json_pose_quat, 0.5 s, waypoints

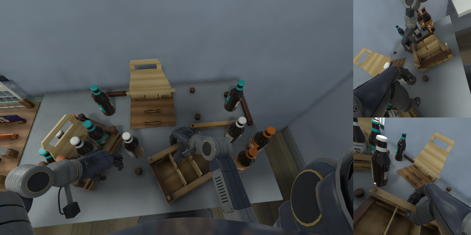R 343 -28 70, -5 26 -96, 93 36 5, 15, tips 15 30 124, 24 60 126, 6 60 125, -10 43 56, -22 42 51. L 249 203 132, -1 0 -100, -58 81 0, 41, tips 15 -19 124, 24 -75 125, 6 -74 125, -10 -40 66, -21 -39 59. Base. Head -6 60. Camera 97 -6 735, 50 -5 -87, -10 -99 0
{"right": {"position": [0.343, -0.028, 0.070], "rotation": [0.096, -0.557, -0.820, -0.093], "gripper": 0.015, "thumb": [0.015, 0.030, 0.124], "index": [0.024, 0.060, 0.126], "middle": [0.006, 0.060, 0.125], "ring": [-0.010, 0.043, 0.056], "little": [-0.022, 0.042, 0.051]}, "left": {"position": [0.249, 0.203, 0.132], "rotation": [0.004, 0.306, -0.952, -0.001], "gripper": 0.041, "thumb": [0.015, -0.019, 0.124], "index": [0.024, -0.075, 0.125], "middle": [0.006, -0.074, 0.125], "ring": [-0.010, -0.040, 0.066], "little": [-0.021, -0.039, 0.059]}, "base": [0.000, 0.000, 0.000], "head": [-0.100, 1.050]}

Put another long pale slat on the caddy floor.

{"right": {"position": [0.343, -0.027, 0.070], "gripper": 0.022, "thumb": [0.015, 0.026, 0.125], "index": [0.024, 0.064, 0.126], "middle": [0.006, 0.065, 0.126]}, "head": [-0.102, 1.049]}
